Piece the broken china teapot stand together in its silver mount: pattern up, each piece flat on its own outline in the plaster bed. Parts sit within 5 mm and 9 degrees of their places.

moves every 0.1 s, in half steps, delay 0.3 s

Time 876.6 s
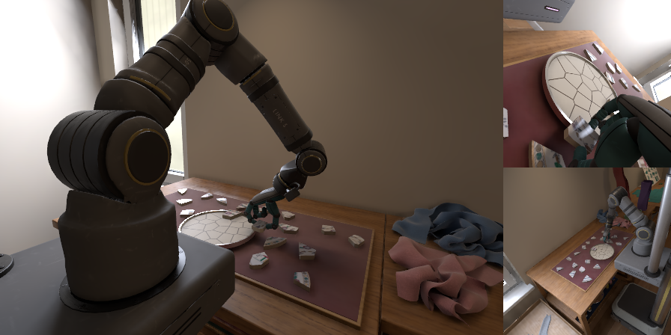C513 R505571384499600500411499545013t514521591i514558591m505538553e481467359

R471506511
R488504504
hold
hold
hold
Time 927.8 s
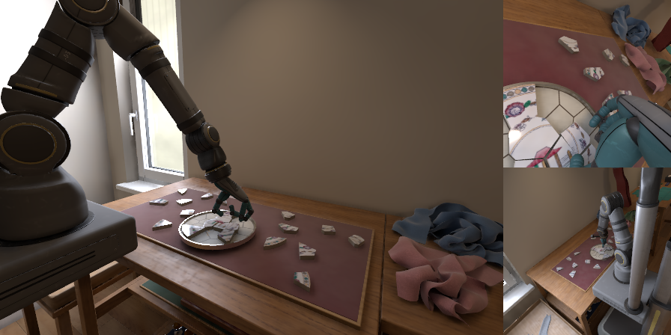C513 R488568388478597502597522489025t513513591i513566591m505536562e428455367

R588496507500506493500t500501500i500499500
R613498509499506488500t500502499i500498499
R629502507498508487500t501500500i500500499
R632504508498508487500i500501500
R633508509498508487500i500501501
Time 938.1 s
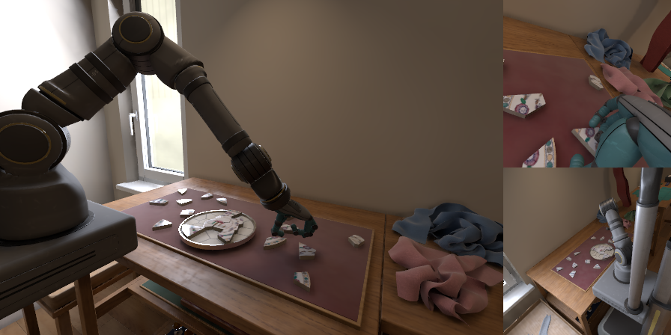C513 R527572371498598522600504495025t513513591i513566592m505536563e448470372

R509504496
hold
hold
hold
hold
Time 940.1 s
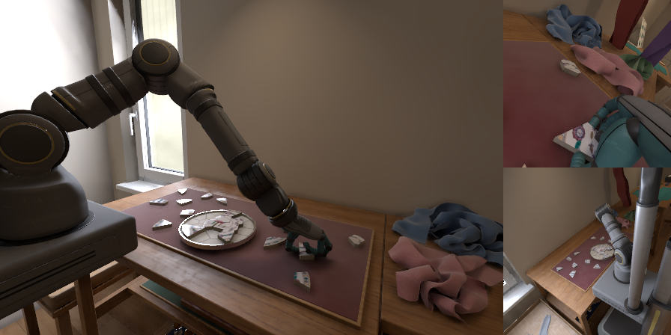C513 R534579367507597523595500470021t513516591i514561592m505537562e452479379

Rt500505499i501495498m500500497
R500496500t500506499i501494498
R500490500t500506498i501493498m500500497
R497482500t501507498m500500497
R500474500
R500472500m500500497
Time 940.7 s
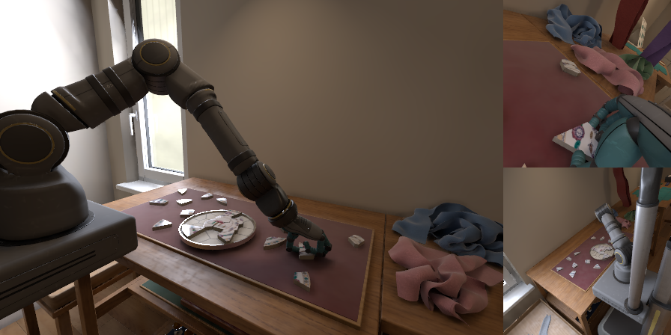C513 R534579367507597523595500470019t513517591i514560591m505537560e452479379

R500472500
R500480500
Rt500506498m500500498
R500496500
hold
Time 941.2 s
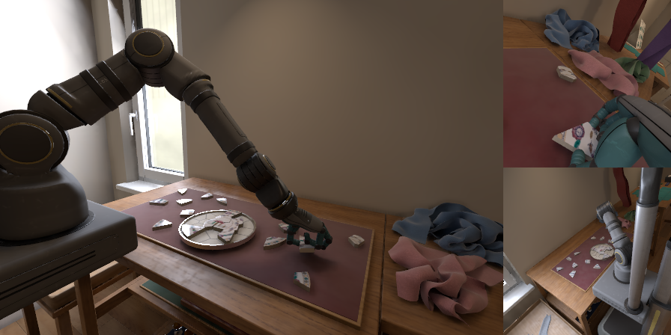C513 R533574367508597523595500470018t514517591i514560591m505537556e450475376

Rm500501498
hold
hold
hold
R498500501
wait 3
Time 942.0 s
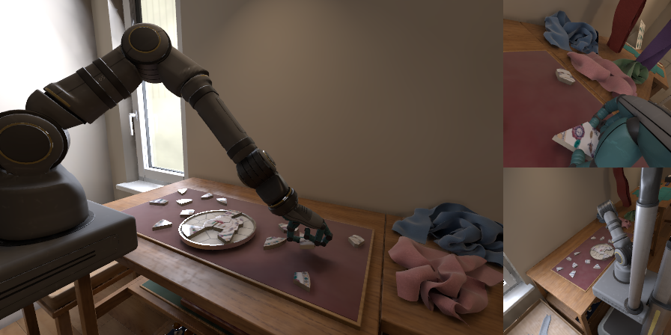C513 R533573367507597523595500470019t514517591i514560591m505538553e450473375

R479496508500486503500
R453492516501470504500
R421484531502450506500
R401480540501434509500
R392484544500426510500
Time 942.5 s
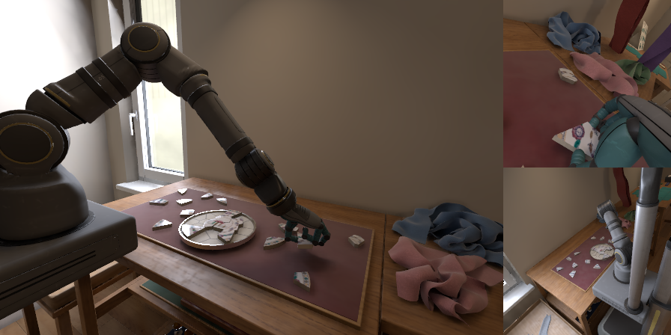C513 R530573368505597524597501477019t514517591i514560591m505538553e448472375

R390490545500424510500
R387496545498424511500
R384500544498422511500
R382500548495422511500
R383500550495422511500
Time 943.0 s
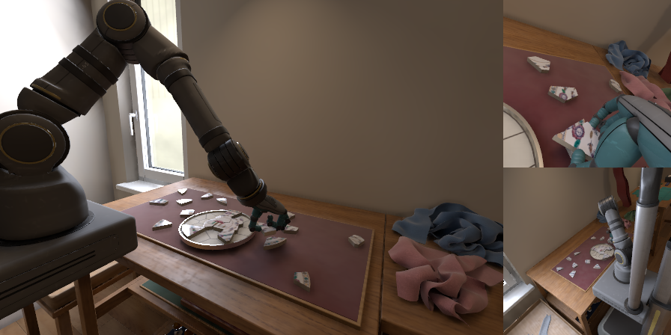C513 R506570377487597521595507529019t514517590i514560591m505538553e440463372

R385500551494422509500
R387502552494424509500t499506498
R395502549493428507500
R405502542493436507500
R427504532493452505500
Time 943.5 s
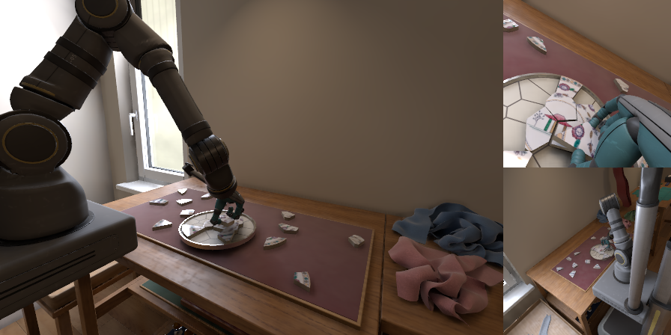C513 R483570386474596506567514573019t514517590i514560591m505538553e435459371

R449506521495466503500
R474506511
hold
R498502501501498502500
hold
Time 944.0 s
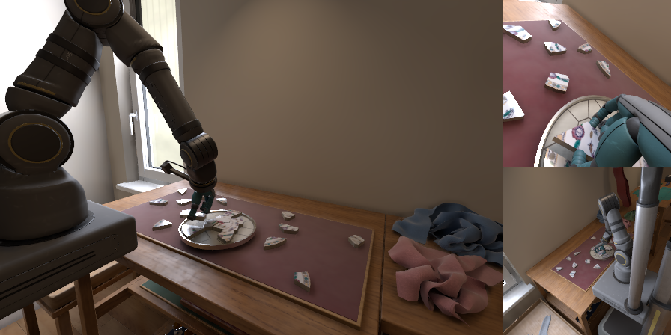C513 R465571394471595490533519592019t513518590i514560591m505538553e429457371

hold
R500514500500502500500
R499526498498504501500
R502524496
R507512493
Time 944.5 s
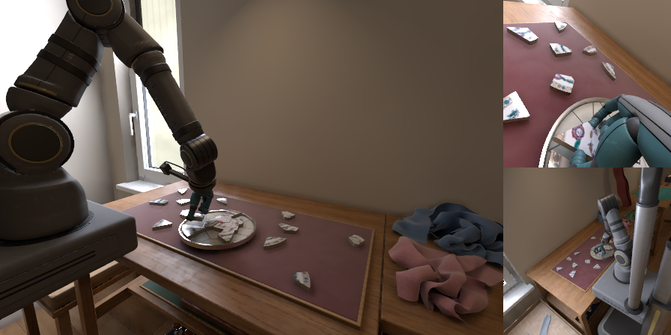C513 R465571394471595490531519593019t513518590i514560591m505538553e429457372

R507502493
R505502494
hold
R502500499497500500500t499504499i501494499
Rt499501500i500498500
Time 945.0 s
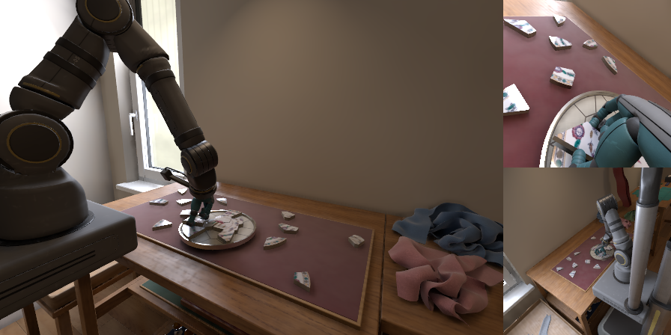C513 R465575393470595490532520592019t514518590i514560591m505538553e432459373

R500498500t500499500i500501500
Rt500498500
Rt500497500i500501499
R501498502t500497500i500502500
Rt499496500i500504500
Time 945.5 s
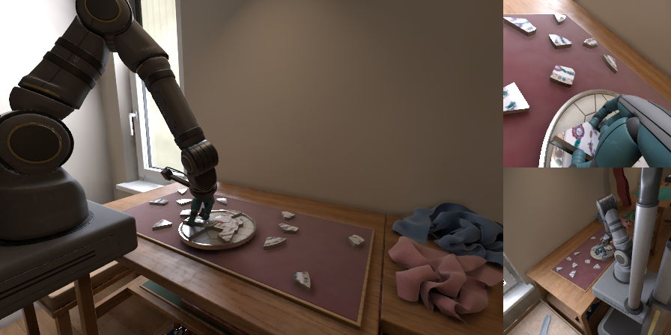C513 R465575392470595489532521592020t514517590i514562592m505538553e432459373

Rt499498500m500499503
R500496500m500500505
R500480500m500500505
R496464505500498500500i500499500m500499507
R490464524502484496500t501500500m500500505
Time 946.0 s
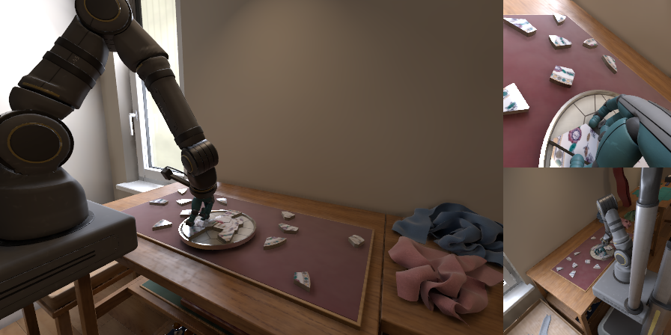C513 R465574393470595489532521592026t513513590i514566592m505537554e432459373

R478476549504466492500m500499504
R462492582508446487500
R450500606511430485500
R443506618514420485500
R443508621517416486500
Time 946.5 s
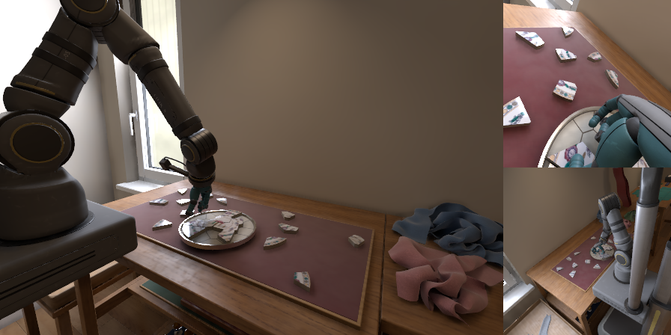C513 R463569398475596487521519596025t513513590i514565592m505537562e427456371

R443510618521416488500
R443510618522418490500
R448514607520424493500e503538557
R453516594518432495500
R466518570516448499500
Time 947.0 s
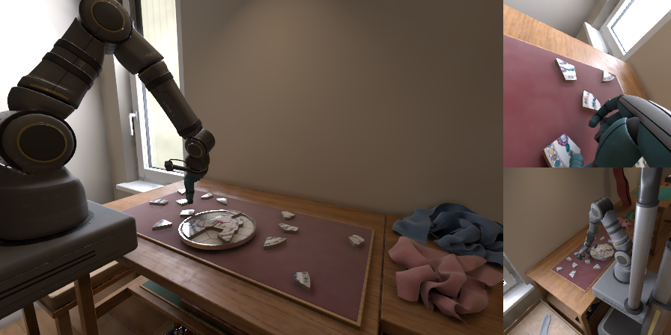C513 R451570424494599489462508592025t513513590i514565592m505536563e426459379

R478514549512464499500
R489510527
R495504511503492500500
hold
hold
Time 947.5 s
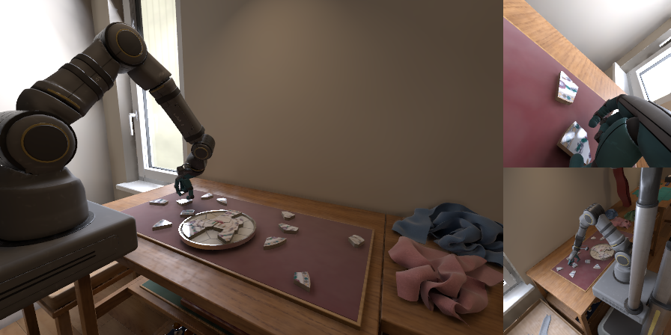C513 R443574442500600499427501568025t513513590i514565592m505536563e428467390

hold
hold
hold
R502498499
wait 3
R501510502
R501520502500498500500
R500526500
R500524500t500503500i500498500
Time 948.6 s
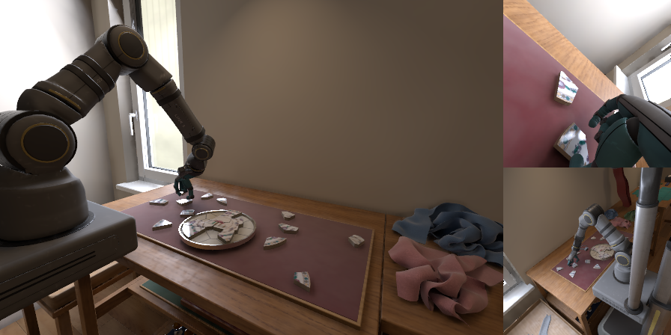C513 R443574442500600500426500567025t513513590i514565592m505536563e428468391

R500516500t500502500i500498499m500500499
R502510499i500499500m500501500
Ri500498500
R502502499t500503499i500496499m500500498
Rt500499500i500499500m500499500
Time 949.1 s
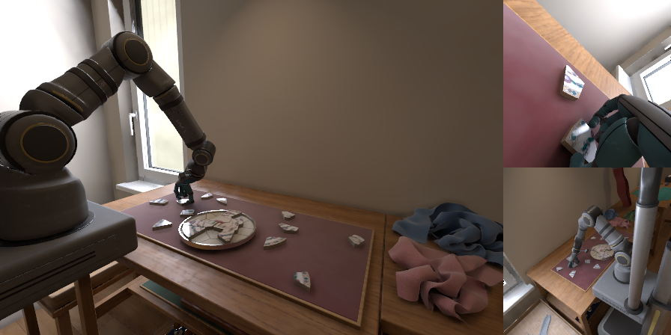C513 R443579442500600500425500566023t513514590i514564591m505536562e430471393

Rt500502500i500497500m500500499
Rt500504499i500495499m500500498
R500496500t500506499i501494498m500500497
R500490500t501506499i501494498
R500482500t501506499m500500497
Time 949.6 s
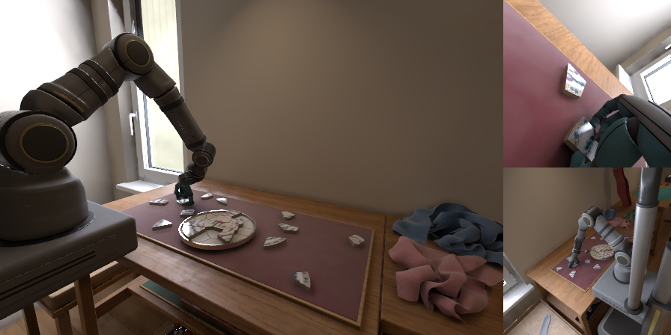C513 R443579442500600500425500566020t513516590i514561591m505536561e430471393

R502474499i501494499
R502472499t500506499m500500497
R500472500
R500480500
R500488500m500500498
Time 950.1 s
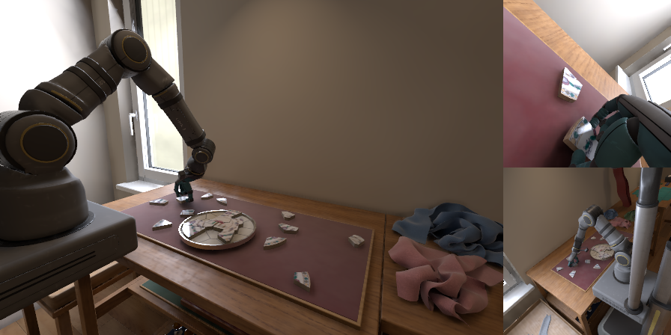C513 R443576442500600500425500566018t514517590i514560591m505537557e429470392

hold
hold
Rm500501499
hold
R506496501499510498500
R513488505495526496500
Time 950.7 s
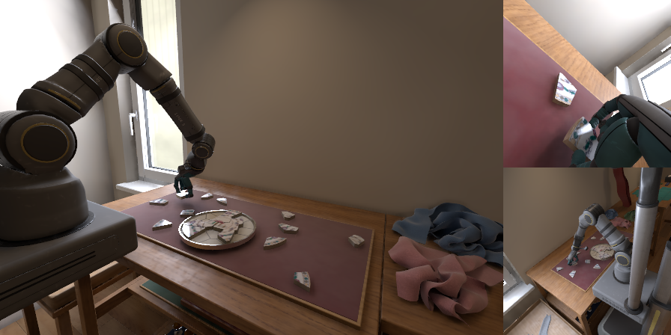C513 R443573442500600500425500566018t513517591i514560592m505537554e428468390

R525482504491548494500
R535478505488568494500
R543478499487584495500
R547480494486590498500e467476481
R550482487488594501500e469478483
R551484482490594502500
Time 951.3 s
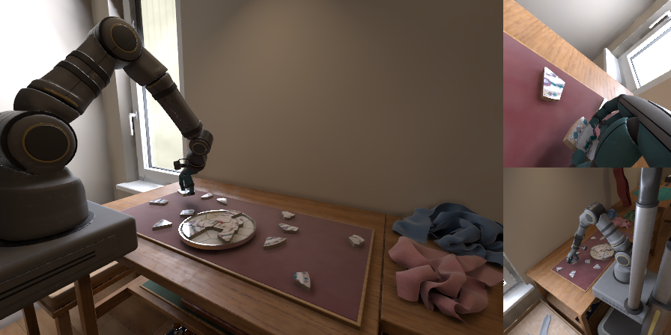C513 R447570443502600493449507586019t513517591i514560592m505537553e424464387

R552488476492594503500
R551490469495594503500
R552492463497594502500
R553496458498594504500
R553500453500594503500
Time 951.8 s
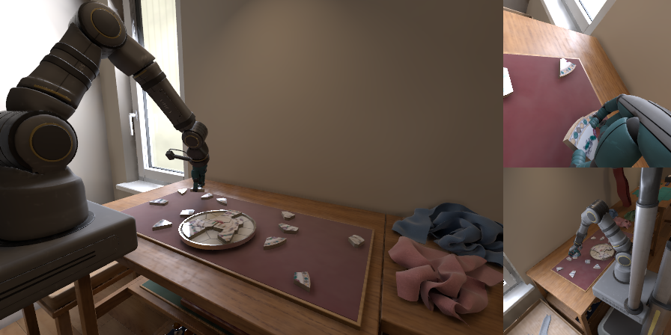C513 R457567439494599486512515598019t513517591i514560592m505537553e419460384

R555504449501594502500
R553506446502594499500e445520541
R554506445500594497500e434536559
R553506446501592494500e424556573
R555506447500590493500e422578581
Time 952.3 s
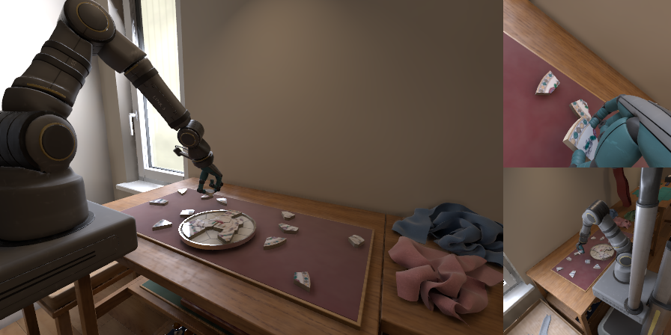C513 R469566429483598495578517560019t513517591i514560592m505537553e411460386

R555506447499588491500e427598585
R553504446498588490500e437614581
R551502447496586491500e456620573
R551500450493586490500
R548500454491580491500
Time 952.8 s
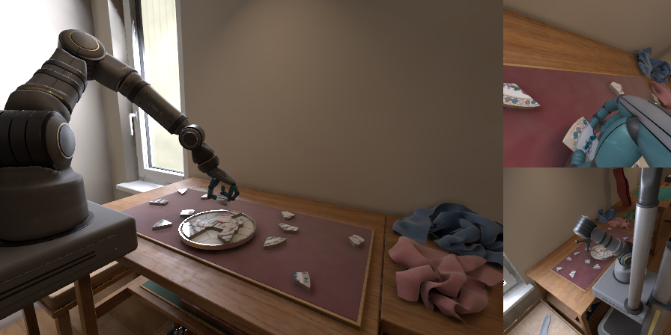C513 R480568418486599506599514502019t513517591i514560592m505537553e399472399

R546500458488572494500
R539506465489558495500
R532518475493542497500
R519522485496526498500
R510516493497512500500
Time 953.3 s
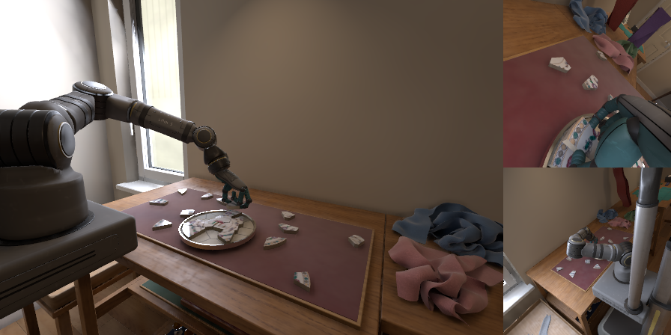C513 R491568407497600507581506442019t513517591i514560592m505537553e395496412

hold
hold
hold
R502508499
R500516497
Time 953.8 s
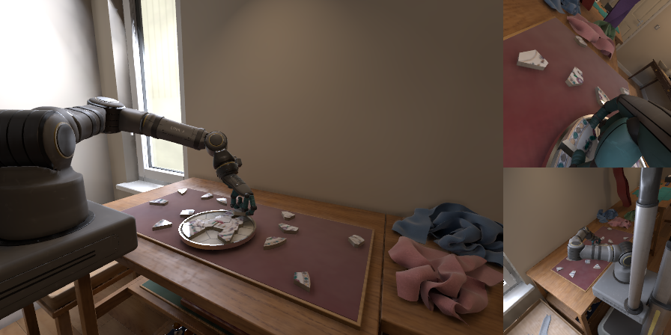C513 R495571404499600503568503427019t513517591i514560592m505537553e400504415

R497514495
R493508493
R491502494
R495502496503500500500
R499504496514500512500
